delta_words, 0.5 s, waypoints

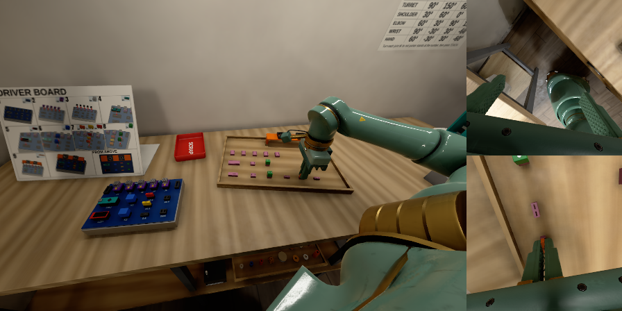R 235 381 358, 0 100 0, 6 0 100, 4. L -490 176 -37, 0 100 0, 79 0 61, 110. Base. Head -38 40. Camera 413, 0 64 77, 100 0 0

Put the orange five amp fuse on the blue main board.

R up 23 close 4 L right 0 B500500500
